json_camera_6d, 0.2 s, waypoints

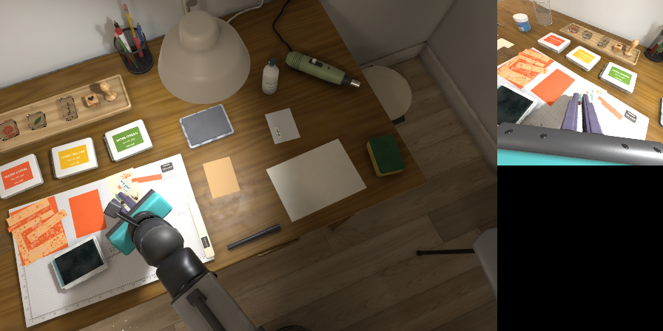R -299 82 871, -55 -22 80, 66 -71 25, 9. Camera 900, 1 -33 -94
{"arm": {"position": [-0.299, 0.082, 0.871], "rotation": [-0.513, -0.670, -0.537, 0.659, -0.708, 0.255], "gripper": 0.009}}

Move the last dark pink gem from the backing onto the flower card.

{"arm": {"position": [-0.305, 0.082, 0.883], "rotation": [-0.510, -0.670, -0.539, 0.660, -0.707, 0.254], "gripper": 0.006}}
